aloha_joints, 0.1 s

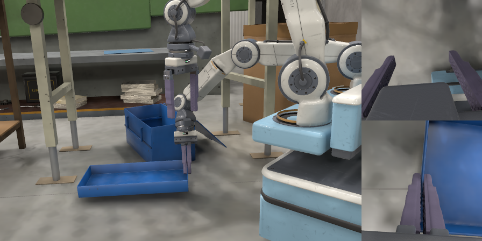R joints -20 81 55 33 62 48, 717 100 62, -36 38 -85, 74 67 -1, 3. L joints 23 4 129 0 47 -23, 551 300 343, 0 0 -100, 0 -100 0, 80. Torso joints 35. Camera -80 1011 580, 64 -72 -27, -75 -66 -3
[0.401, 0.067, 2.256, 0.000, 0.820, -0.402, 1.00, -0.350, 1.408, 0.963, 0.580, 1.087, 0.836, 0.04, 0.035]

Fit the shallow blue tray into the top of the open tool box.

[0.401, 0.067, 2.257, 0.001, 0.819, -0.402, 1.00, -0.346, 1.395, 0.991, 0.602, 1.061, 0.801, 0.00, 0.035]
